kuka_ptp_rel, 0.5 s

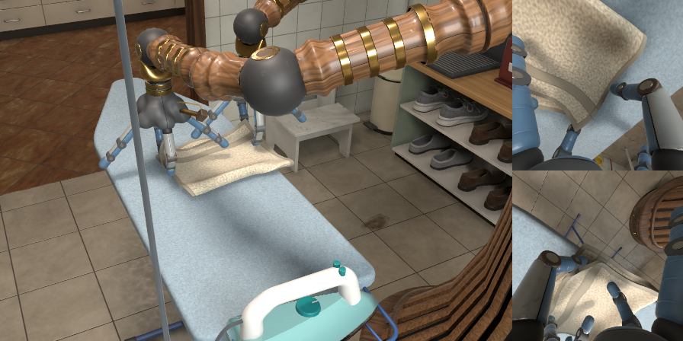R joints 23 77 -102 94 76 -79 -54, 657 7 914, 0 0 -100, -60 80 0, 60, tips 0 -40 179, 146 0 158, 0 40 179, -146 0 158. L joints 32 73 -93 71 75 -83 -12, 806 198 911, -1 0 -100, -61 80 1, 71, tips 0 45 179, 146 0 158, 0 -45 179, -146 0 158. Torso joints 417. Camera 243 1227 1629, 26 -80 -54, -95 -31 1

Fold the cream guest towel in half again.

R: PTP_REL {A1 1.48, A2 0.58, A3 0.30, A4 -5.21, A5 1.67, A6 0.93, A7 -6.85}
R: GRIP(60.1)
L: PTP_REL {A1 -8.74, A2 0.92, A3 1.35, A4 -12.75, A5 2.16, A6 1.54, A7 -4.19}
L: GRIP(70.0)
L: SET_thumb({thumb_x 0.0, thumb_y -1.1, thumb_z 0.3})
